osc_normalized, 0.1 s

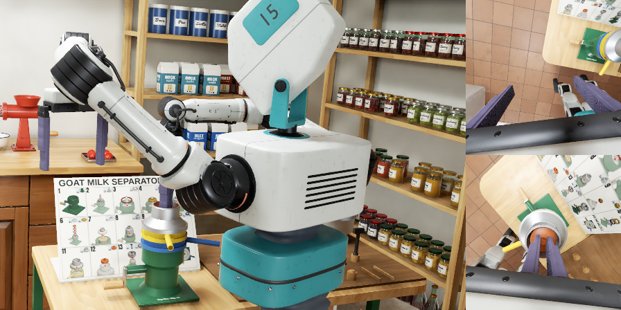R 467 4 1055, 0 0 -100, 44 -90 0, 13. L 426 310 1208, 0 0 -100, 0 -100 0, 128. Base. Camera -799 1010 1530, 70 -69 -20, -69 -72 8

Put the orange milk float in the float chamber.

[0.000, 0.000, 0.000, 0.000, 0.000, 0.000, 0.57, 0.000, 0.000, 0.000, 0.000, 0.000, 0.000, -1.00, 0.000, 0.000, 0.000]
